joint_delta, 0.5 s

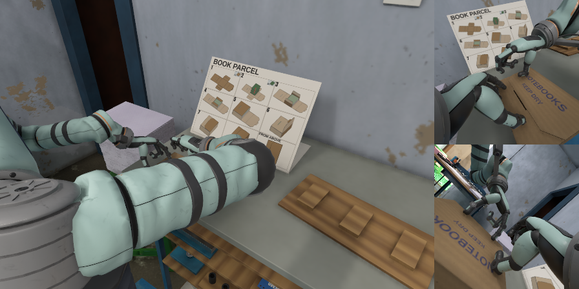R joints 83 22 -101 62 0 47 51, 466 120 897, -10 56 -82, -15 81 57, 25, tips 16 13 90, 13 65 92, 5 36 62. L joints 12 44 -30 131 42 -76 97, 402 138 886, 9 -53 -84, -99 -17 0, 45, tips 15 -2 104, 13 -81 104, 5 -37 62. Torso joints 274. Base. Camera 73 -474 1433, 56 60 -58, 73 -68 0

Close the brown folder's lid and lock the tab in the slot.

R535624507654510468518508t497493504i500507503m500500500 L529650599546725446502508t498509500i500495500m500500500 B500500500
